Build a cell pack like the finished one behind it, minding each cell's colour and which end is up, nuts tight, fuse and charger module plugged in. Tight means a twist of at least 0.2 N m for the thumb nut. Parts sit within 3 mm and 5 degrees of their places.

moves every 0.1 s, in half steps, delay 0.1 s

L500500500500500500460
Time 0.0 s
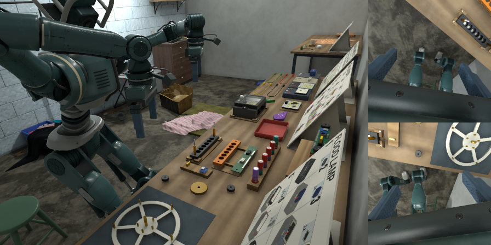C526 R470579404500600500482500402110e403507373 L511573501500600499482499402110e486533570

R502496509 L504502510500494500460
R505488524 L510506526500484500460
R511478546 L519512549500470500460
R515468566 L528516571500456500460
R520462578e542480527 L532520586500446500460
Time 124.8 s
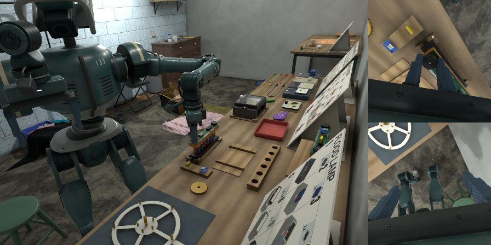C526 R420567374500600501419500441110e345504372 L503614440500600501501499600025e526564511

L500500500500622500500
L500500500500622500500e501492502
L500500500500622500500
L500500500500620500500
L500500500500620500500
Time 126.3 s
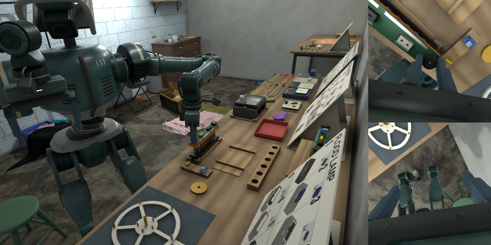C526 R420567374500600501419500441110e345504372 L503614439500600499481500402025e526562511

L499500498501622502500e502494499
L500500500501622502500e500492500
L500500500500622500500
L500500500500622500500
L500500500500614500500
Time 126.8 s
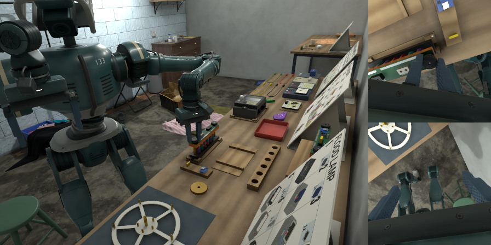C526 R420567374500600501419500441110e345503372 L503614440500600500404500474024e526561511

L500500500500572500500
L498500501500530500500
hold
hold
L500500500500502500514
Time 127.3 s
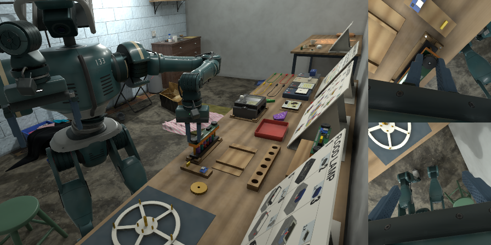C526 R420567374500600501419500441110e345503372 L503614440500600500401500516024e526561512

L500500500500502500510
hold
hold
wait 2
L500490500500480500500
L499480498500460500500
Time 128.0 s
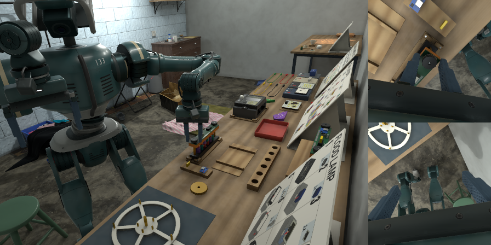C526 R420567374500600501419500441110e345503372 L503614440500600500401500517034e526561512

L497472497500438500500
L497468497500422500490
L495470488500412500500e504488483
L491480481500412500500
L486490472500410500500
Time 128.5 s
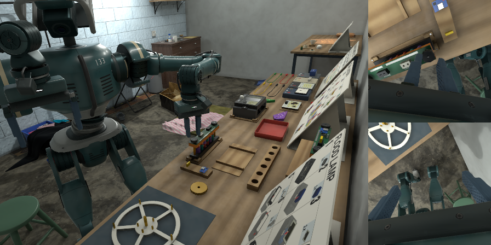C526 R420567374500600501419500441110e345503372 L502607439500600500408500460024e527560510

L484498466500410500500
L483502465500410500500
L482508468498410501500
L485514473498408501500e499504469
L489520478500410500500
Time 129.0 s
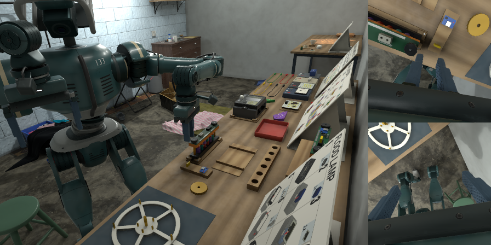C526 R420567374500600501419500441110e345503372 L498607430500600500467500405024e528561499

L494526484500410500500
L495534491500410500500
L498538494500410500500
L499542498500412500500
L500544500499420498500
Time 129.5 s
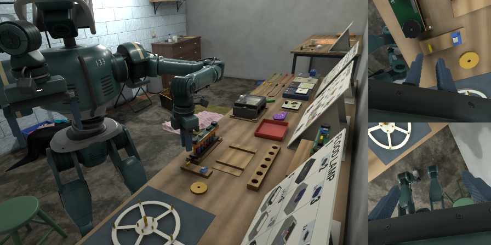C526 R420567374500600501419500441110e345504372 L497614426500600500548500412024e527564495

L500546500499434498500
L500546500500462500500
L498542501498486501500
L498524501
L500508500500500500500
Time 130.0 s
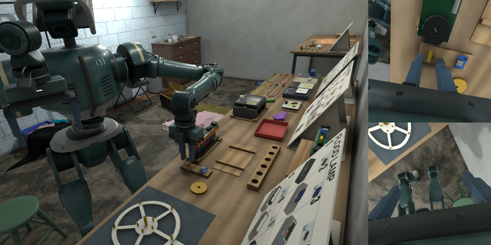C526 R420567374500600501419500441110e345504372 L497626427500600500583500444024e526570496

hold
hold
L502512499
L503524500500500500476
L503522500
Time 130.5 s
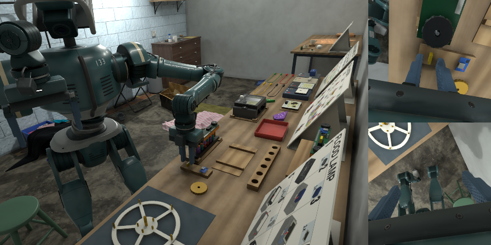C526 R420567374500600501419500441110e345504372 L497628426500600500583500444024e526571496

hold
hold
hold
hold
L500496500
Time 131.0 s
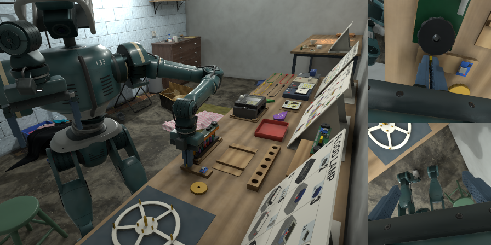C526 R420567374500600501419500441110e345504372 L497631426500600500583500444004e526572496

L500480500
L500460500e504478499
L499434498
L500414500
L504404507
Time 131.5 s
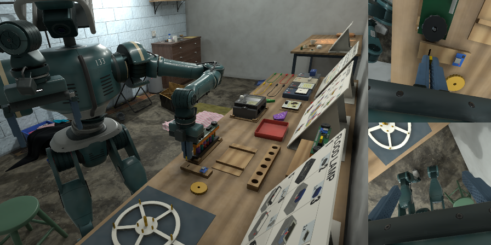C526 R420567374500600501419500441110e345503372 L497620426500600499583499444004e527568495

L510408518
L527430543
L544456568500502500500
L555478587
L558490593
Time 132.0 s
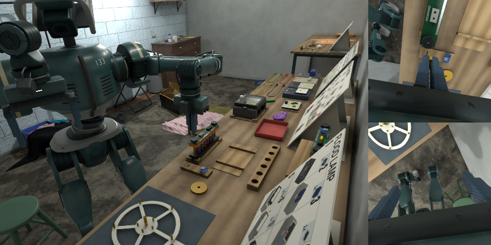C526 R420567374500600501419500441110e345504372 L504602437500600499583499444004e527560505

L558496593
L555498590
L547510575
L537526555
L521536530
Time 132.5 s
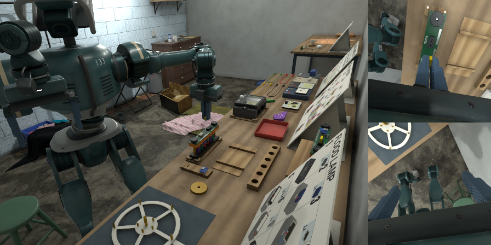C526 R420567374500600501419501441110e345504372 L518602460500600499583499444004e519554534

L506536510
L501524502
hold
L500500500
hold
hold
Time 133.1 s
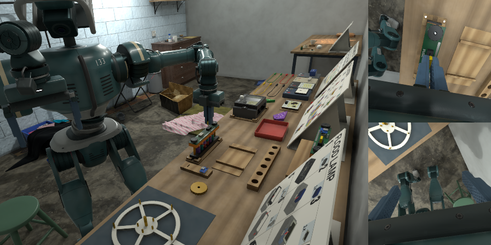C526 R420567374500600501419500441110e345504372 L519608463500600499583499444004e517554538

L500504500
L498510501
L498516501
L500518500
L500518500
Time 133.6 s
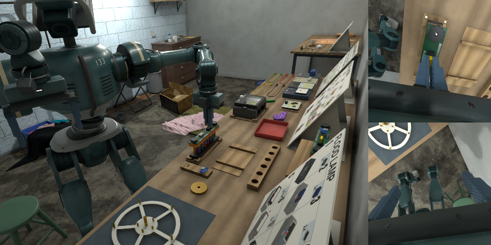C526 R420567374500600501419500441110e345504372 L519610463501600499583499444004e517554538

L500520500
L500518500
hold
hold
L499502498
L499494498
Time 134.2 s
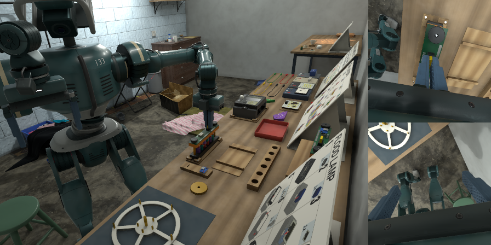C526 R419567374500600501419500441110e345504372 L519612463501600499583499444004e517554538

hold
hold
L500496500
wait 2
L500500500
L500504500500500500520
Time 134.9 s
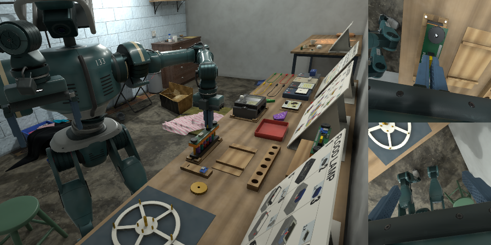C526 R420567374500600501419500441110e345504372 L519612462500600499583499444004e517554538

hold
hold
hold
L500496500
L497478497
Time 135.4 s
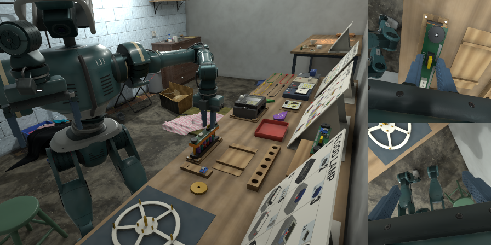C526 R420567374500600501419500441110e345504372 L519612462500600500583499444024e517554538

L497460487500500500515
L489466451
L484482415
L479494394e544522387
L476500388
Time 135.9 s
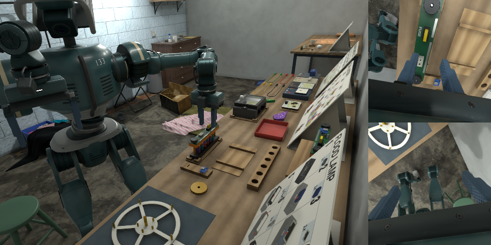C526 R420567374500600501419500441110e345504372 L517606450500600499583500444039e522557528

L476502388
L476508391
L478528399
L482550415
L491574450
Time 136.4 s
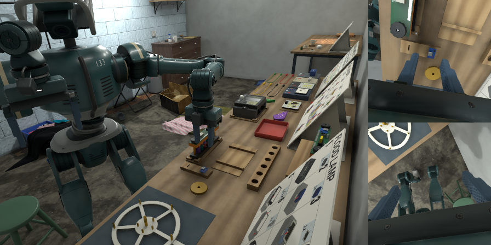C526 R420567374500600501419500441110e345504372 L511609421500600500583500444039e528562497

L498586483
L503574500
L503552503
L501528502
hold
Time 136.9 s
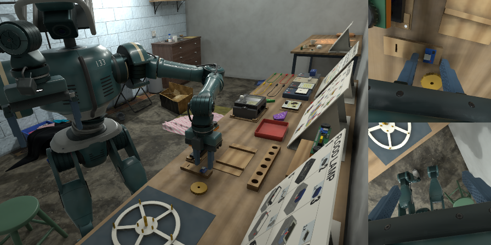C526 R420567374500600501419500441110e345504372 L510627417500600500583500444039e526569491

hold
hold
L500512500
L500524500500498500461
L498520501
hold
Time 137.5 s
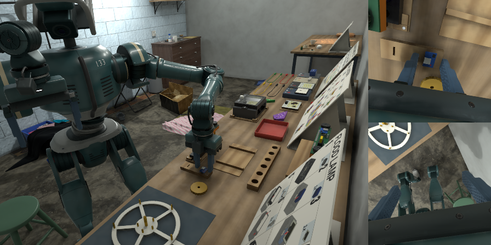C526 R420567374500600501419500441110e345504372 L510630417500600500583499444035e526571491

L500500500
hold
hold
L500496500
L500480500
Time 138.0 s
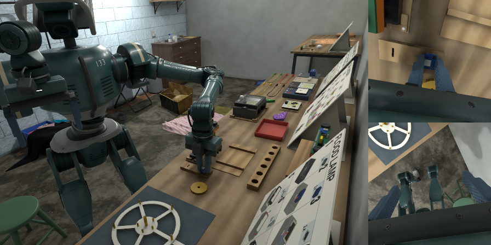C526 R420567374500600501419500441110e345504372 L510631418500600500583499444019e526571491

L500460500
L500432500
L500412500
L499402508
L500408524
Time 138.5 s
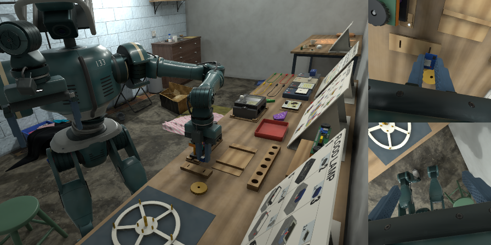C526 R420567374500600501419500441110e345504372 L510617417501600499583499444019e527566491

L499430557
L501458589
L503480606501502502500e496478605
L501494608
L499510594
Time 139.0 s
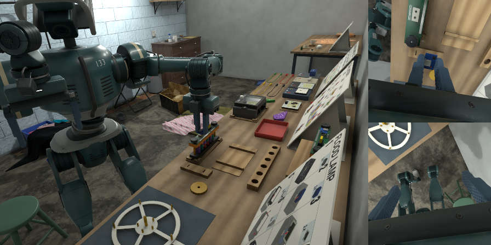C526 R420567374500600501419500441110e345504372 L511601435501600499583499444019e527559507

L502526572
L501536541
L500538516
L500524503
hold
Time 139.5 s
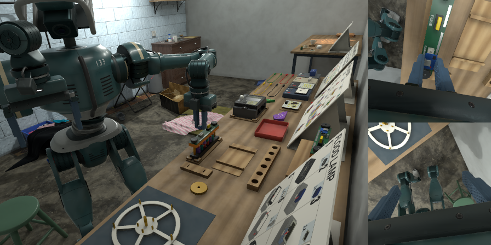C526 R420567374500600501419500441110e345504372 L510607450500600500583500444019e523558524

hold
L502504499
L503510497500500497500
L502516499
L500518500
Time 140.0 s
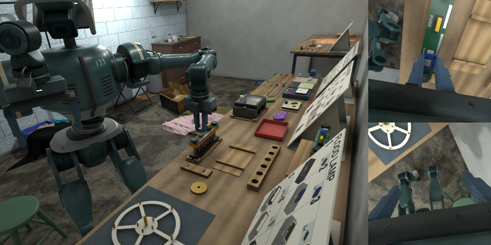C526 R420567374500600501419500441110e345504372 L511610450501600500583499444019e523558524

L500518500
L500520500
L500518500
hold
hold
L500504500
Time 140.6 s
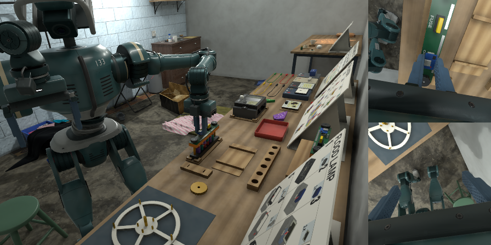C526 R419567374500600501419500441110e345504372 L511612450501600500583499444019e523559524

L500498500
L500496500
hold
hold
L502500499
L502502499500500500521
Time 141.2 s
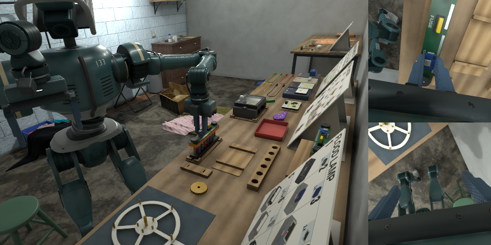C526 R420567374500600501419500441110e345504372 L511612450501600500583499444019e523559524

L500504500
hold
hold
hold
hold
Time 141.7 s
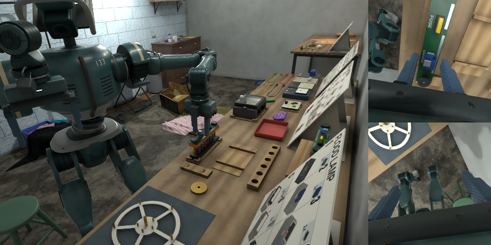C526 R420567374500600501419500441110e345504372 L511613450501600500583499444040e523559524

L500496500
L500476500
L500452500500500500515
L494428500
L486414499
L467410499
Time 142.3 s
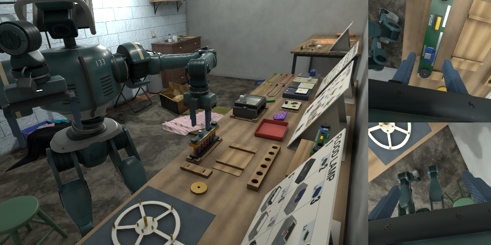C526 R420567374500600501419500441110e345504372 L510603450501600500583499444053e524557523

L453416501e511478470
L456434501e510480472
Re500500500 L469456501e506484479
L484480500
L494494500
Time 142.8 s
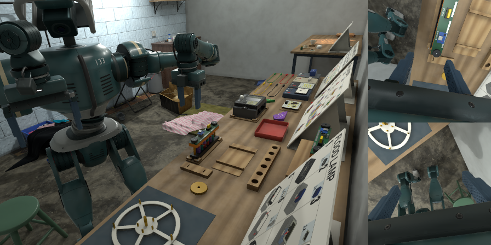C526 R420567374500600501419500441110e345503372 L501584450501600500583499444055e526553517

hold
hold
hold
hold
hold
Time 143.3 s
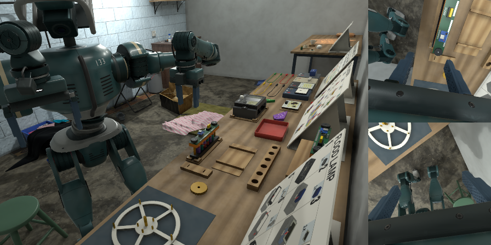C526 R420567374500600501419500441110e345504372 L500583450501600500583499444055e526552516

hold
hold
hold
hold
hold
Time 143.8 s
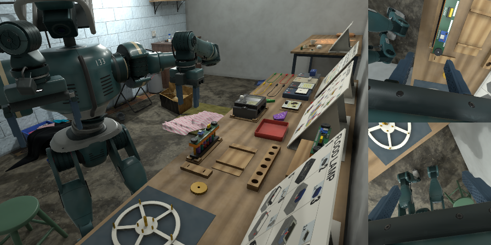C526 R420567374500600501419500441110e345504372 L500583450501600500583499444055e526552516

done
